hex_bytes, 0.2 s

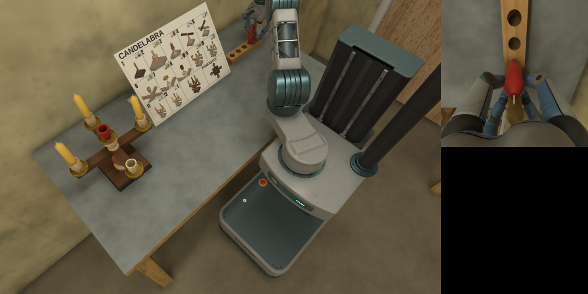R 176 880 1142, 0 100 0, 0 0 100, 18, tips 0 -18 159, 18 0 159, 0 20 158, -19 0 158. Base. Camera 938, 1 86 52, 100 -1 0

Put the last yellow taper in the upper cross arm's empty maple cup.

800800800800800800FDB80087D7BC7478007968007547A28AD8007A2800800800
